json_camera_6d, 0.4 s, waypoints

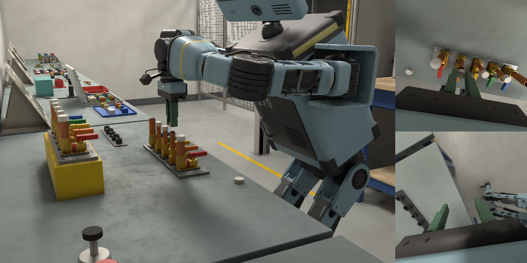R -102 -172 1657, 1 97 25, 97 -8 24, 60. L -75 -29 1188, 1 97 25, -42 -22 88, 19. Base. Camera 408, -1 -97 -25
{"right": {"position": [-0.102, -0.172, 1.657], "rotation": [-0.252, -0.240, 0.938, 0.968, -0.076, 0.241], "gripper": 0.060}, "left": {"position": [-0.075, -0.029, 1.188], "rotation": [-0.908, 0.115, -0.403, -0.419, -0.221, 0.881], "gripper": 0.019}, "base": [0.000, 0.000, 0.000]}

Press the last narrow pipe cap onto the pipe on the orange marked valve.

{"right": {"position": [-0.102, -0.172, 1.657], "rotation": [-0.251, -0.238, 0.938, 0.968, -0.074, 0.240], "gripper": 0.060}, "left": {"position": [-0.075, -0.026, 1.188], "rotation": [-0.908, 0.115, -0.402, -0.418, -0.222, 0.881], "gripper": 0.015}, "base": [0.000, 0.000, 0.000]}
